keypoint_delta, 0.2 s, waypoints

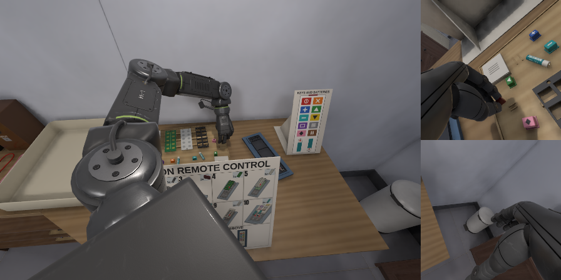R 457 219 68, 0 100 0, 80 0 60, 81, tips 13 -10 103, 18 89 104, 3 89 105, -11 90 102, -24 88 86. L 44 545 467, -1 100 2, -21 -2 98, 0, tips 13 -34 104, 20 -46 105, 6 -46 105, -8 -34 51, -18 -33 46. Base. Head 53 49. Camera 599, 0 76 65, 100 0 0

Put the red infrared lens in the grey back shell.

R500500499501500501501500501 L513494502490499501498500504t501488496i499506498m499506497r500500498l500499498 B500500501
